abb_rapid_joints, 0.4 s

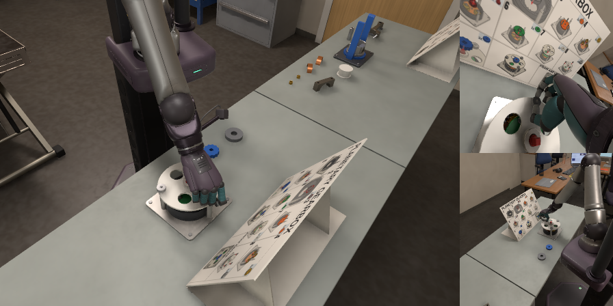R joints 35 40 21 115 -6 -8 -16, 533 -97 865, 0 0 -100, 100 1 0, 8, tips 14 31 108, 20 63 109, 6 45 69, -10 42 61, -22 41 56. Torso joints 691. Base. Camera 941 -363 1518, -56 43 -71, 56 83 7
MoveAbsJ [34.8,39.9,20.6,114.7,-6.5,-7.6,-16.4], vmax, fine, tool0;
g_MoveTo 7.7;
Set_thumb [14.0,31.2,107.6];
Set_index [19.8,62.9,108.9];
Set_middle [6.4,44.7,69.0];
Set_ring [-9.9,42.2,61.4];
Set_little [-21.6,41.1,55.8];
Set_torso [691.3];
Set_base [0.0,0.0,0.0];

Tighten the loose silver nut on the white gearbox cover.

MoveAbsJ [34.4,40.0,20.3,114.5,-6.3,-7.6,-16.4], vmax, fine, tool0;
g_MoveTo 13.1;
Set_thumb [17.9,27.1,106.4];
Set_index [17.8,67.8,108.7];
Set_middle [6.4,44.8,69.1];
Set_ring [-9.9,42.2,61.5];
Set_little [-21.0,41.1,55.2];
